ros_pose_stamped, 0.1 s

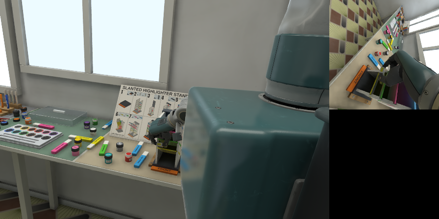R 589 137 138, 44 -11 -89, 23 97 0, 11, tips 15 28 124, 15 64 126, 7 45 63, -10 43 56, -22 42 51. Base. Camera -188 163 542, 95 -4 -32, -2 -100 8
pose: {position: {x: 0.5886, y: 0.1373, z: 0.1382}, orientation: {x: 0.113, y: 0.966, z: -0.029, w: 0.229}}
gripper: {position: 0.0114}
thumb: {thumb_x: 0.0152, thumb_y: 0.0280, thumb_z: 0.1241}
index: {index_x: 0.0150, index_y: 0.0638, index_z: 0.1257}
middle: {middle_x: 0.0067, middle_y: 0.0451, middle_z: 0.0627}
ring: {ring_x: -0.0098, ring_y: 0.0430, ring_z: 0.0557}
little: {little_x: -0.0216, little_y: 0.0415, little_z: 0.0508}
base: {forward: 0.0000, left: 0.0000, turn_left: 0.000}

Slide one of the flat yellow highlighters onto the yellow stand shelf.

pose: {position: {x: 0.5888, y: 0.1376, z: 0.1384}, orientation: {x: 0.113, y: 0.966, z: -0.028, w: 0.231}}
gripper: {position: 0.0126}
thumb: {thumb_x: 0.0153, thumb_y: 0.0274, thumb_z: 0.1241}
index: {index_x: 0.0151, index_y: 0.0645, index_z: 0.1256}
middle: {middle_x: 0.0066, middle_y: 0.0452, middle_z: 0.0627}
ring: {ring_x: -0.0102, ring_y: 0.0426, ring_z: 0.0558}
little: {little_x: -0.0210, little_y: 0.0406, little_z: 0.0515}
base: {forward: 0.0000, left: 0.0001, turn_left: 0.000}
